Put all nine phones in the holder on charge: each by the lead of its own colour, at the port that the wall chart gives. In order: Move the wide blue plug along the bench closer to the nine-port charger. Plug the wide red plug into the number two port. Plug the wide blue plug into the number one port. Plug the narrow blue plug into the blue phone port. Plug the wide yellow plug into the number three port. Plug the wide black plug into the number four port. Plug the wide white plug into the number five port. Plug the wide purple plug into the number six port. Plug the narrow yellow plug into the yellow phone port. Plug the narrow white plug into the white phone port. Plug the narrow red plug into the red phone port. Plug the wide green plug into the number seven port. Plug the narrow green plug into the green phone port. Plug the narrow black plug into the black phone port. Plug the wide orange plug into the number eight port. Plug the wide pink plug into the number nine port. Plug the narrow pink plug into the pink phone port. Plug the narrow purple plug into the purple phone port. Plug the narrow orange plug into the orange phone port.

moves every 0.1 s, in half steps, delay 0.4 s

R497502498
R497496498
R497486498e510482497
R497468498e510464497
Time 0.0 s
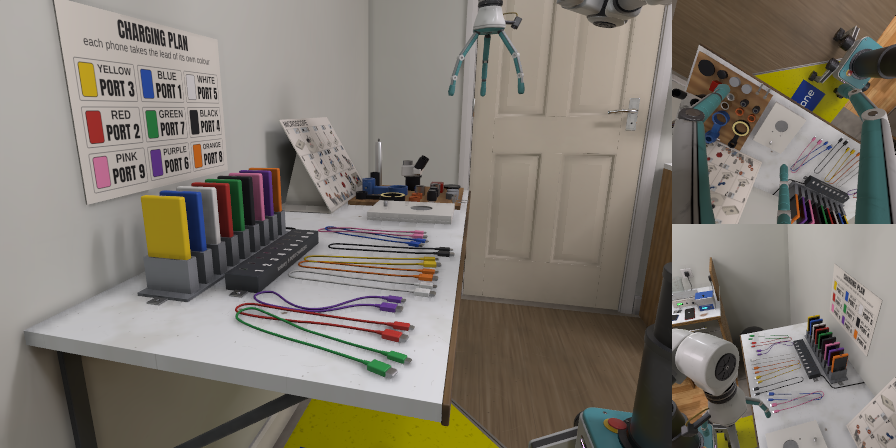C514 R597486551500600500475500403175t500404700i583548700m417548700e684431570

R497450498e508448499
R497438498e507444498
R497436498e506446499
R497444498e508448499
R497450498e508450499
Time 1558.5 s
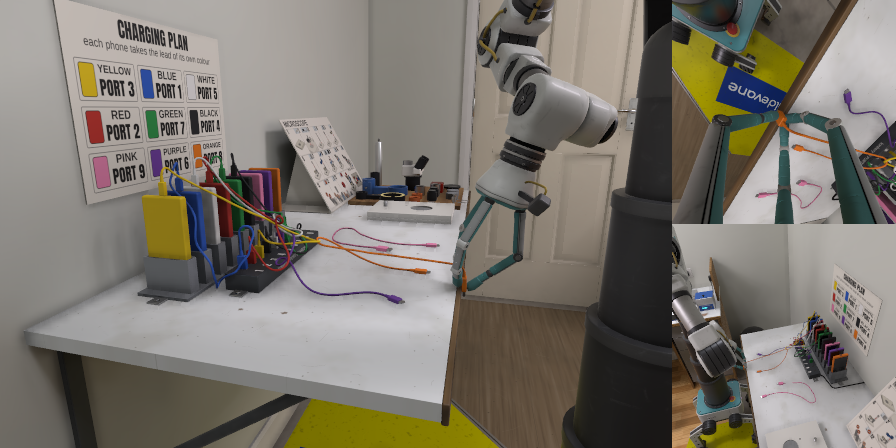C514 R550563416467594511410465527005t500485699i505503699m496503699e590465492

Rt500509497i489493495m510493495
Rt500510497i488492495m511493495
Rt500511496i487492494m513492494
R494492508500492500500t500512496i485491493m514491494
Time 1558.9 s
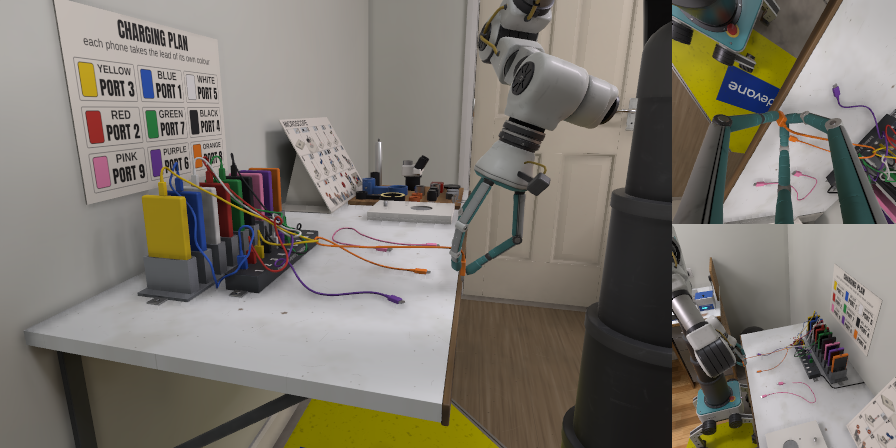C514 R550558417467594511410465527004t500485699i505503699m496503699e590463494

R476474525500478500500t500513496i484490493m515490493e493450530
R456458542501464498500t500514495i483489491m517490492e502424547
R445454554500458497500t500515495i482489491m518489491e519414552
R444458558501454496500t500516494i480488490m519489490e528414549
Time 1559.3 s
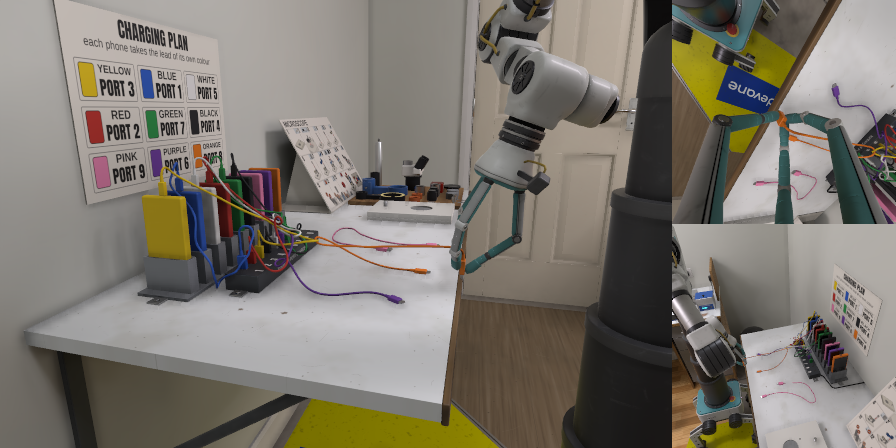C514 R549558417467594510410465527003t500486699i504503699m496503699e590463494

R446466559501454496500t500517494i479488490m520488490e525416544
R446472562500452497500t500518493i478487488m521487489e518414536
R446478562500454497500t500519493i477486488m523487488
R445480564500454497500t500520493i475486487m524486488
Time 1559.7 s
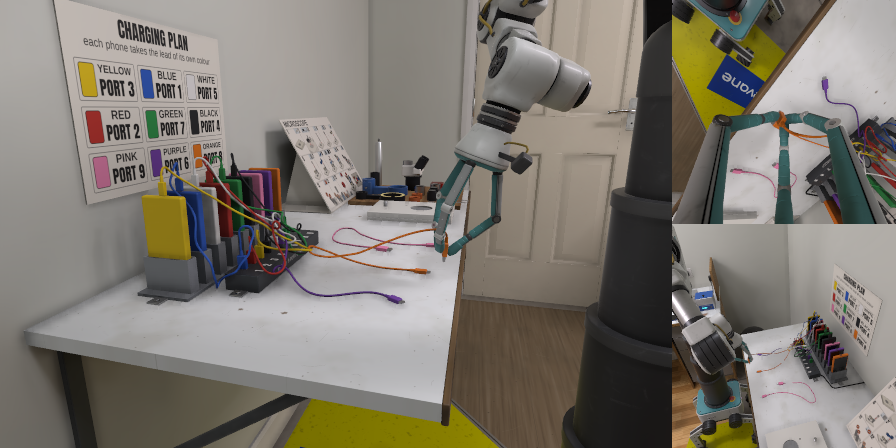C514 R540550425467594502406467502002t500486698i504503699m496503698e592450502

R448482563501454496500t500521492i474485486m525485486
R448484563501454496500t500522491i473484485m526484485
R446484562501454496500t500523491i472483484m528484485
R443484562501454498500t500524491i471483483m529483484
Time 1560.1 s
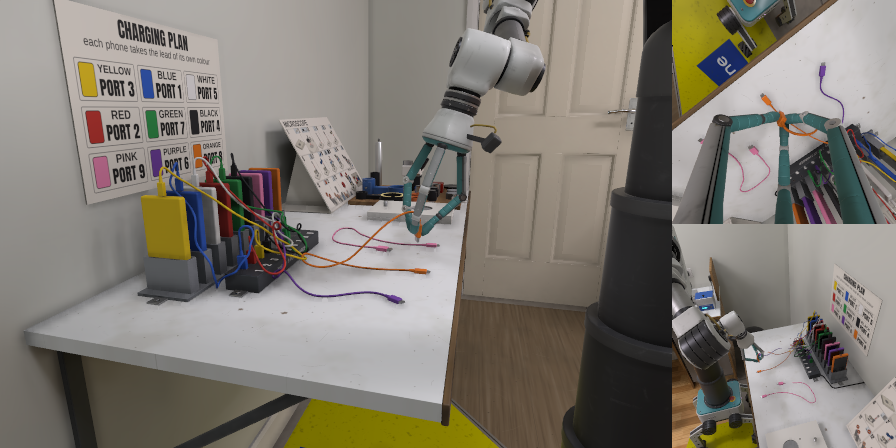C514 R530545435470595493408469476002t500487698i504503699m496503698e596436508

R442484564501454498500t500525490i470482482m530482483e484462505
R439486565502454497500i468481481m531482482e473468502
R436490562501452496500t500526489i467481480m532481481
R430492560501454496500t500527488i466480479m533480480
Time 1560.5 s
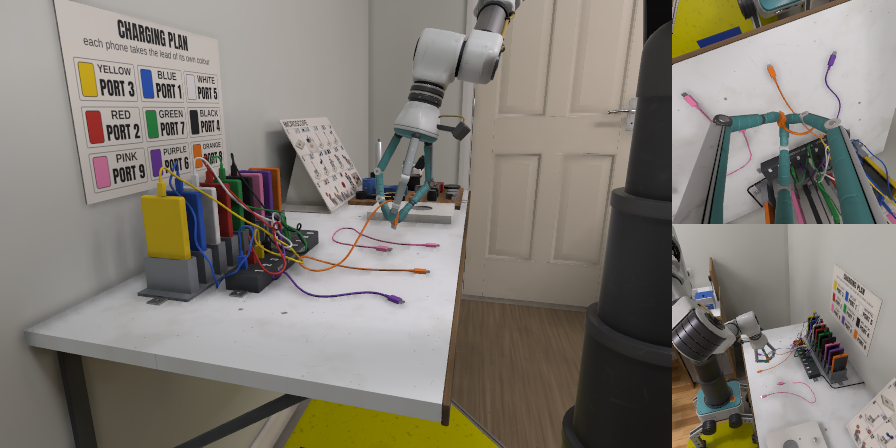C514 R522543444474596487416471454001t500487698i504503698m497503698e596426510

R425498561501456496500t500528488i465479478m534480479
R422502557502460497500t500529487i464479477m536479478
R419508555502462497500t500530487i463478476m537478477
R420512550502464497500t500531486i462477475m538477476e408490476
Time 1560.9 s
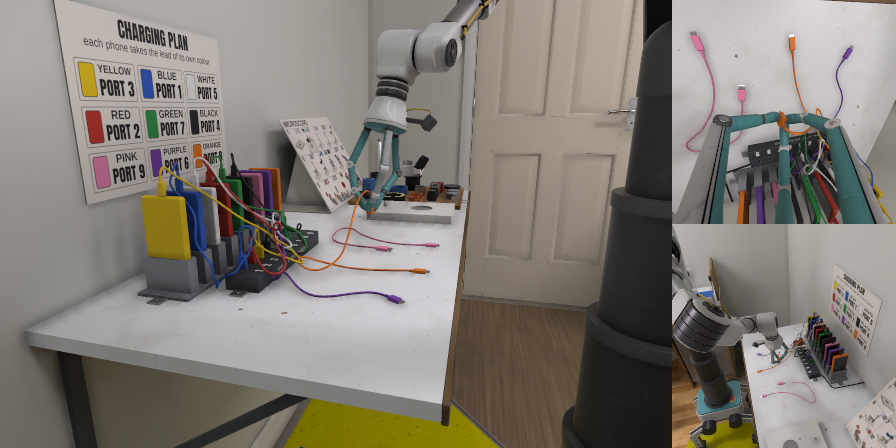C514 R511541455481596481431473433001t500487698i503503698m497503698e591421511

R418514549501466498500t500532486i461476474m539477475e404494471
R420516547501466498500t500533485i460476473m540476474
R418518546501468498500i458475472m541476473
R426522535502472497500t500534484i457475471m542475472
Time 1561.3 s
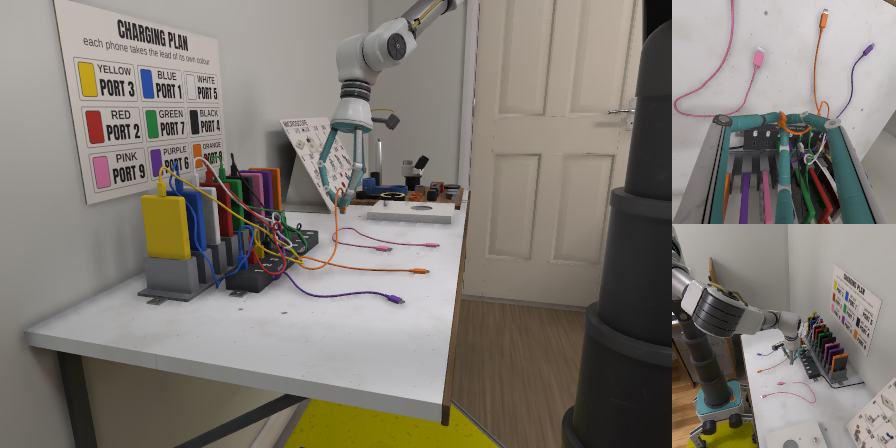C514 R498542465487597478448474418001t500488698i503503698m497503698e578418508

R440524517501478498500t500535483i456474469m543474470
R456524502501484498500t500536482i455474468m544474469
R469526492500490500500i455473468
R474528488502494501500
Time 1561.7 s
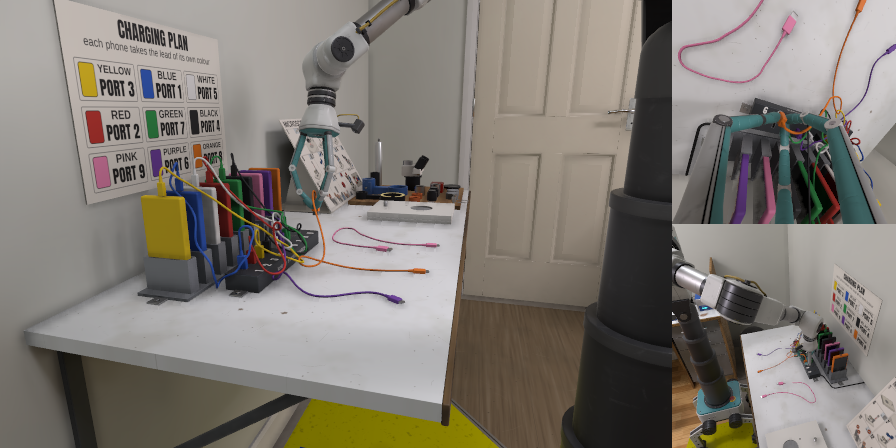C514 R482545473494597476466475409001t500488697i503503698m497503698e563420503

R479530484502494501500
R481524486
R490516490
hold
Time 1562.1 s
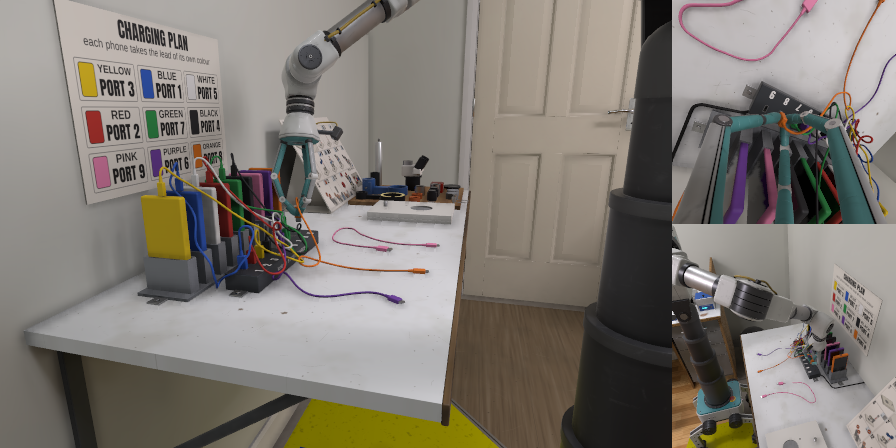C514 R476550472496597475471475407001t500489697i503503698m497503698e555424497

hold
R503500500
hold
hold
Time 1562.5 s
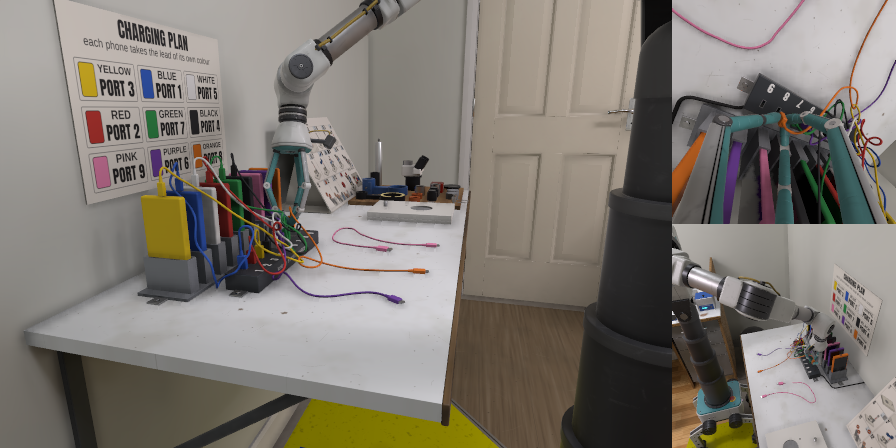C514 R474553471496597476473476407001t500489697i503503698m497503698e552427495

hold
R503500500
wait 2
R503504500
R503510500502502501500
R504516498503502502500e492504491
R506516499503504502500e489504492
hold
R504506501502502501500
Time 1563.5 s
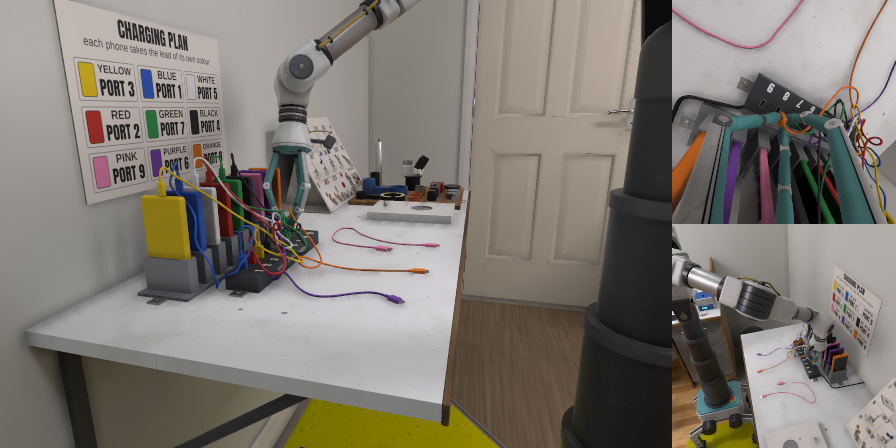C514 R474553471496597476473476407001t500489697i503503698m497503698e552427495

hold
hold
hold
hold
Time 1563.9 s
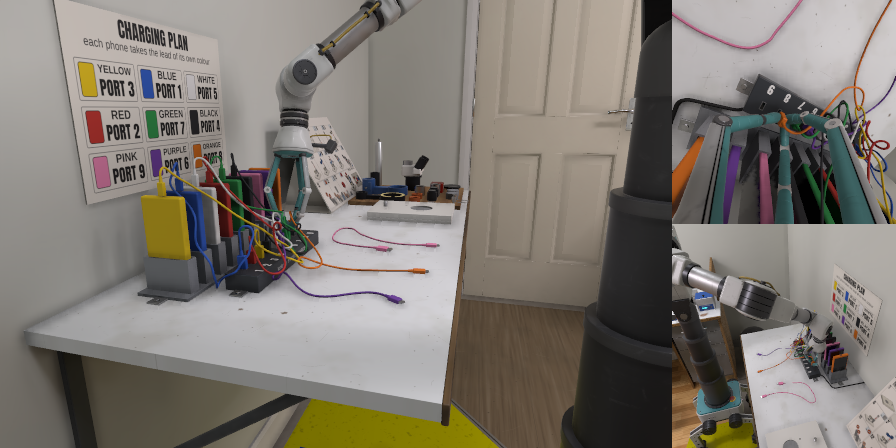C514 R474555470494597478471477407001t500489697i503503698m497503698e552427495

R502504501
R502508501
hold
hold
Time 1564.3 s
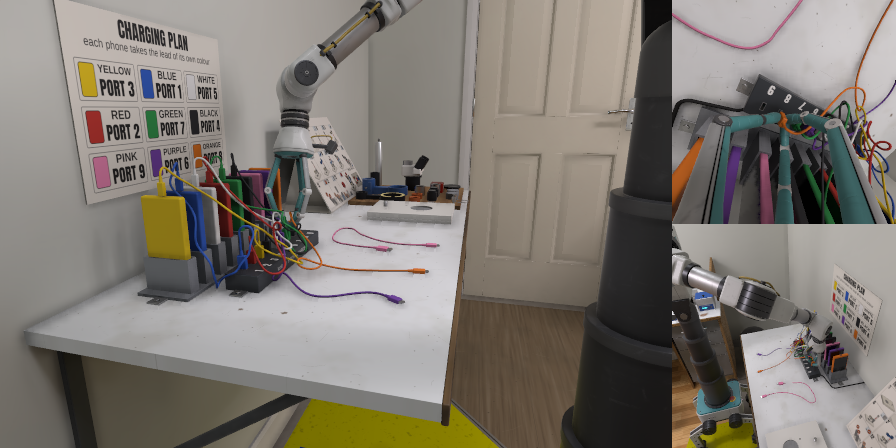C514 R474555471494597478471477407001t500489697i503503698m497503698e552427495

hold
R503506500498494499500
R503508500500490497500
R502510501498488496500
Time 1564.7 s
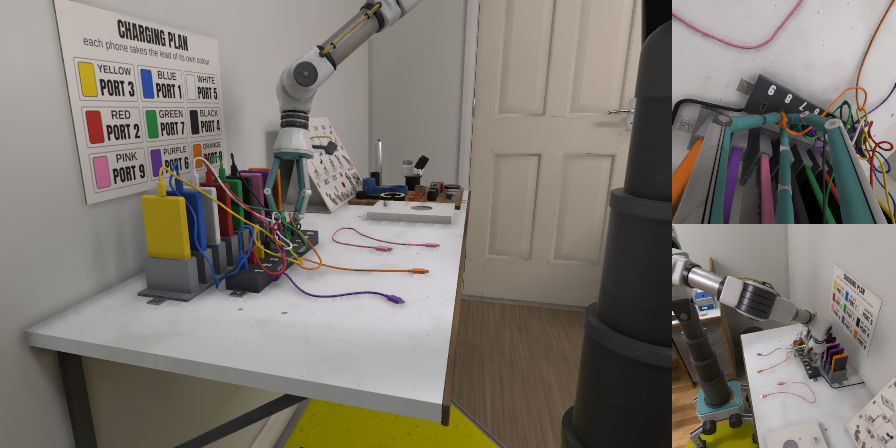C514 R474555471494597478471477407001t500489697i503503698m497503698e551427494

R503512502496492495500
R506512502497498500500
R507510500498508506500
R511510498503514510500
